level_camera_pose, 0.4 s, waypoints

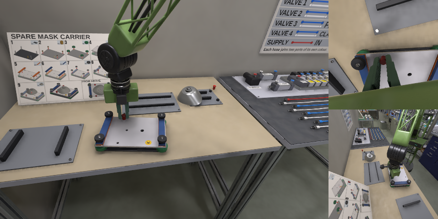R -132 412 505, -1 100 1, 98 1 22, 15. Base. Camera 446, 3 58 81, 100 -6 0
R467603376499600501598501522015 B500500500

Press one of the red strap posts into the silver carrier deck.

R467603376499600501598501522030
